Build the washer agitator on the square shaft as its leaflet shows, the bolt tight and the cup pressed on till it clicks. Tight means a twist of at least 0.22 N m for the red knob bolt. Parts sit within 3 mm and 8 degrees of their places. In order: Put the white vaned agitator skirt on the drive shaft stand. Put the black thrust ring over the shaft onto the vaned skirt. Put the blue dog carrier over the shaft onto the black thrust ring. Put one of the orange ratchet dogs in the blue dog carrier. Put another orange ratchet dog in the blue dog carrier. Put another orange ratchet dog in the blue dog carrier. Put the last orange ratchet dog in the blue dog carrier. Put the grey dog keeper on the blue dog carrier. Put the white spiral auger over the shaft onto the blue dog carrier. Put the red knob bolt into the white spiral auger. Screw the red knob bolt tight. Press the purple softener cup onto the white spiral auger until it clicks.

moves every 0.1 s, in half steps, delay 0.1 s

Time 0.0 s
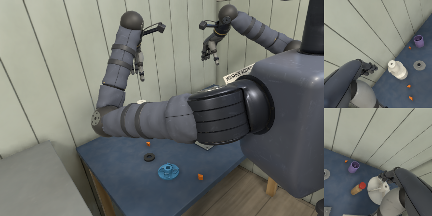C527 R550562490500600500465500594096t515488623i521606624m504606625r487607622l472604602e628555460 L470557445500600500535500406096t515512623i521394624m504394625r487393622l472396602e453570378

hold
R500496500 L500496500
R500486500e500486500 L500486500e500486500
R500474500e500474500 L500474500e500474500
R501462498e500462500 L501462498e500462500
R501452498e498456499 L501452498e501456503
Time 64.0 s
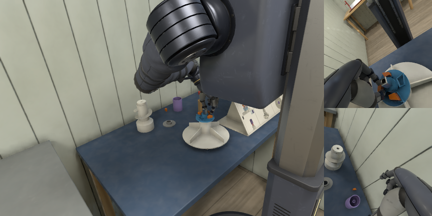C527 R516565529500600500403500524072t515488623i515606623m506544575r490540566l479539560e615527502 L542613458500600500428500569001t516466623i516443624m507456567r490458559l478460554e482554415

hold
hold
hold
hold
hold
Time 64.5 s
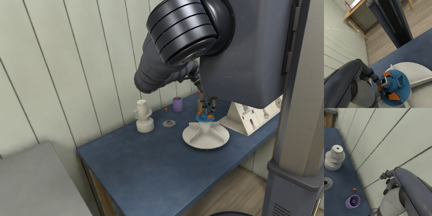C527 R516565529500600500403500524072t515488623i515606623m506544575r490540566l479539560e615527502 L542613458500600500428500569001t516466623i516443624m507456567r490458559l478460554e482554415

hold
hold
hold
hold
hold
hold
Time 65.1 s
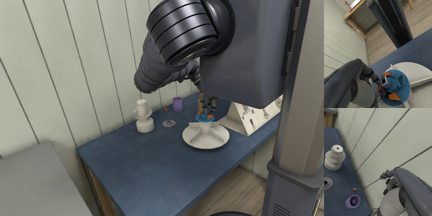C527 R516565529500600500403500524072t515488623i515606623m506544575r490540566l479539560e615527502 L542613458500600500428500569000t516465623i517443624m507456567r490458559l478460554e482554415

hold
hold
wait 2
R488524502500504500500t500502500i500497501
R475550505500510500500t500503501i500492502 Lt500499500i500501500
R461576507500516500500t500506501 Lt500499500i500501500
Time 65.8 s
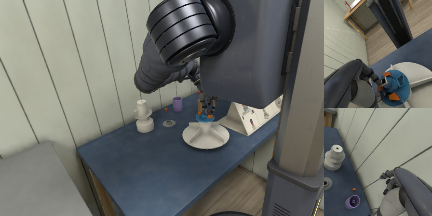C527 R513570529500600500404500527069t515490623i515603624m506544575r490540566l479539560e613529502 L543612458500600500428500569003t516467624i516442625m507456567r490458559l478460554e482554415

R451586510500520500500t500507502i500492502m500500499l500500499 Lt500501500i500499500
R445592510500524500500t500511502i500490502m500500497r500500498l500500498 Lt500502499i500498499
R445590513501526502500t500507500i500492500m501500500r500500501l501500500e441538498 Lt500503499i500497499
R447590511501528502500t500509499i500491499m500500501r500500501 Lt500506500i500493500m500500502r500500502l500500502
R449592512501528502500t500506499i500494499r500500501l500500501 L499496498t500506501i499492501m500500505r500500503l501502503
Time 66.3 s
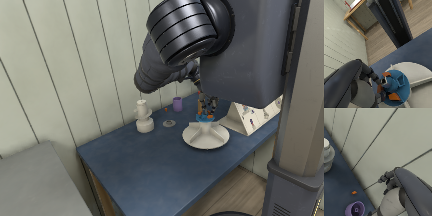C527 R501592532500600499411501545051t515501625i515590626m506544573r490540566l479539559e599539501 L542613458500600500428500569007t516470623i516438624m507456567r490458559l478460554e482554415

R456598506502528499500t500509499i500490499 L499478498i499494501r500499503l501502503
R461600504503526500500t500511500i500488500 L497458497497498500500m500500505r500500502l501501503
R472604501503524500500t500511500i500488500 L492436497497492500500m499500502r500500502
R483604501501524502500t500511500i500489500 L479422497500484500500m499500502e449464499
R491594502501520502500t500509500i500495500 L448422494500472500500r500500502l500500502e418452483
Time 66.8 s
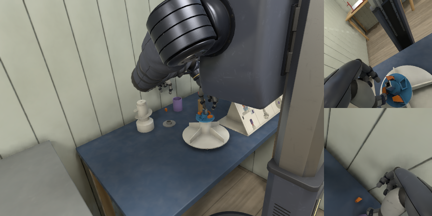C527 R491621533500600499425501566028t515516624i516573625m506544574r490540566l479539560e584553494 L540600457500600500424500565016t515475624i515431625m506456573r490458564l479461558e476549415

R496580501502514499500t500501500i500499500 L420434489500460500500r500501501e401462461
R497562500t500502499i500494499m500500499r500500499l500500499 L402448486500452500500m500500501r500501501e397478438
R499546498t500502500i499498500m501500500r499500500l501500500 L398460485499448498500r500501501e402488426
R500524500501500502500t500504500r500500501 L395466484499444498500r500501501
Rt500501500i500501500m500500501r500500501 L395470484500442500500
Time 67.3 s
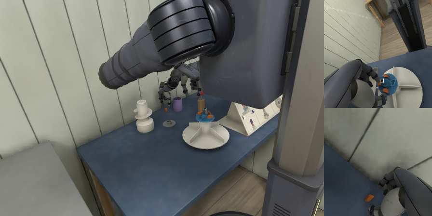C527 R490636533501600500429501571020t515521624i515568625m506543574r490540566l479539559e578559489 L518587454500600500405500531016t515475624i515431625m506457574r490459565l479461560e450543399

R501498502t500506499i501494499m500500499r500500499l500500499 L396474486500440500500
Rt500502500i500500501m499500500r500500499l499500500 L400478488498440501500
Rt500504500i500496500l500500499 L400482488498440501500
Rt500499501i499503501r500500501l500500501 L402482489500440500500e456480411
Ri500502500 L402484489500440500500e463478413
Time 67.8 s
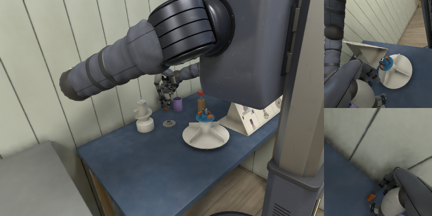C527 R490636533500600500429500571015t515526624i515567626m506543574r490540565l479539559e578559489 L491581451500600500403500476016t515475624i515431625m506457574r490460566l479461560e435539374

L402484489500442500500
L402482489500442500500
L403482488500440500500
L403484488500440500500
L402486486500440500500
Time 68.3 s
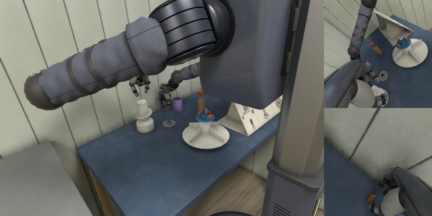C527 R490636533500600500429500571018t515524625i516569626m506543574r490540566l479539560e578559489 L465576448501600500431500428016t515475624i515431625m506457574r490460566l479461560e429534354

L396484486498440501500
L393482486498442501500
L392478484501444502500e496472456
L391476483501446502500
L392476484500450500500
